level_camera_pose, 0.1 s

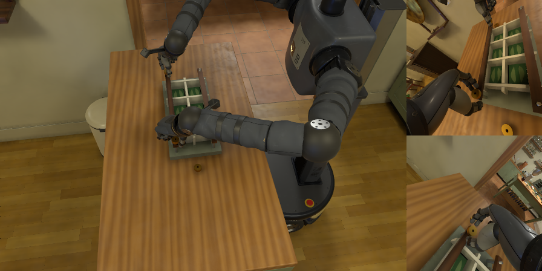R -140 839 965, 0 100 0, -38 0 92, 33, tips 15 23 124, 24 71 125, 7 71 125, -10 40 66, -22 39 59. L -89 840 633, 1 100 0, 69 -1 -72, 33, tips 15 -22 125, 24 -70 125, 6 -71 125, -10 -40 66, -22 -39 59. Base. Camera 930, 0 79 61, 100 0 0
R465710491500600500462500592033t500500500i500500500m500500500r500500500l500500500 L478710408501600500569499428033t500500500i500500500m500500500r500500500l500500500 B500500500

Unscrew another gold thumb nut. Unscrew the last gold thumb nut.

R465710491500600500495500600033i501500500 L478710408501600500538499407034t500501500m500499500
